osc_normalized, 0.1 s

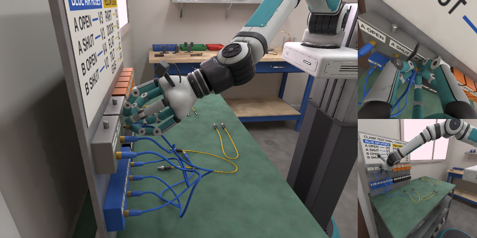R 742 539 290, 88 8 -47, -6 -96 -29, 19, tips 0 -17 145, 17 -5 145, 9 13 145, -10 17 147, -19 -8 146. Base. Camera 637 1001 520, 1 -90 -45, -100 -1 1

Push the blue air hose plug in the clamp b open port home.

[0.000, 0.000, 0.000, 0.000, 0.000, 0.000, 0.54, 0.000, 0.000, 0.000, 0.000, 0.000, 0.000, 0.000, 0.000, 0.000, 0.000, 0.000, 0.000, 0.000, 0.000, 0.000, 0.000, 0.000, 0.000]
